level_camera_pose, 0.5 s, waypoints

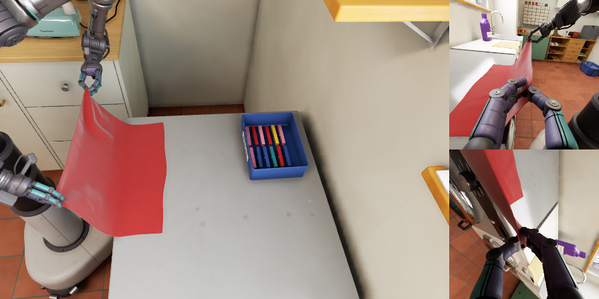R -308 617 290, 78 62 -12, 61 -79 -10, 0, tips 0 -3 97, 8 0 98, -8 2 98. L -325 623 622, 12 14 -98, -99 0 -12, 0, tips 0 4 97, 8 -2 98, -8 -1 98. Camera 776, 5 81 58, 100 -6 0
R423654323578562488561421490000t500500500i500500500m500500500 L419656406512514402401500488000t500500500i500500500m500500500

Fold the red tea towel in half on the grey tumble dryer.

R435667320t500518489i500485491m500483490 L431666406511521403406472483000t500480488i500516490m500517490
